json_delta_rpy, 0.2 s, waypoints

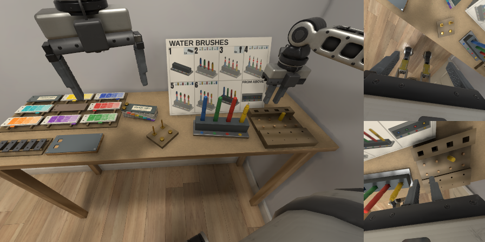R 373 -493 131, 0 0 -100, -39 -92 0, 24. L 403 -15 292, 0 0 -100, 0 -100 0, 110. Camera 114 -33 449, 65 -29 -71, -41 -91 0

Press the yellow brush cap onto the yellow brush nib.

{"right": {"position": {"x": -10.8, "y": -44.6, "z": -30.7}, "rotation": {"roll": 0.0, "pitch": 0.0, "yaw": 1.5}}, "left": {"position": {"x": -0.1, "y": -0.2, "z": 0.0}}}
